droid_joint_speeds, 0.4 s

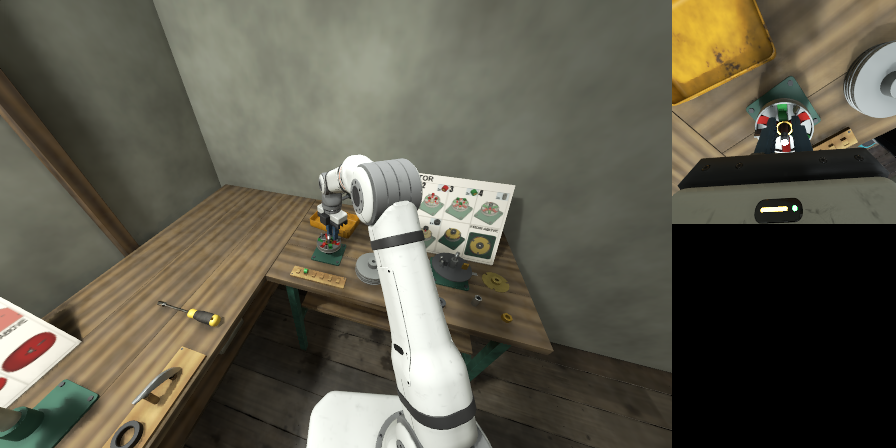R joints -20 40 81 0 59 63, 645 211 86, 0 -1 -100, -68 -73 1, 21. Torso joints 380. Base. Camera 9 156 662, 77 5 -63, 7 -100 0

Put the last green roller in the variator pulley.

[-0.02, -0.11, -0.04, 0.00, 0.16, -0.14, 0.81, 0.000, 0.000, 0.000, 0.000]
